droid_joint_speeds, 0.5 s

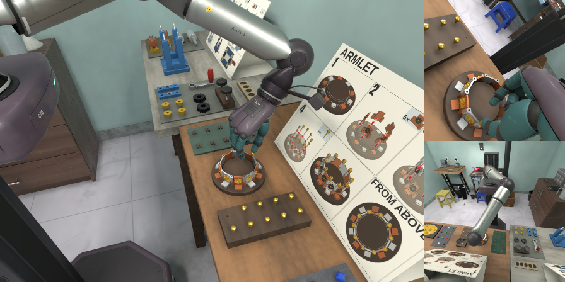R joints -28 88 -56 61 48 93 137, 537 -9 61, -3 10 -99, -95 -31 -1, 10, tips 15 29 124, 16 65 126, 7 44 74, -10 40 66, -21 40 59. Torso joints 810. Base. Camera 357 -486 525, 15 75 -64, 97 -24 -7

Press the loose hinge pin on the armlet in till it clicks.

[-0.02, -0.04, -0.02, 0.06, -0.04, -0.01, -0.07, 0.89, 0.000, 0.000, 0.000, 0.000, 0.000, 0.000, 0.000, 0.000, 0.000, 0.000, 0.000, 0.000, 0.000, 0.000, 0.000, 0.000, 0.000, 0.000, 0.000]
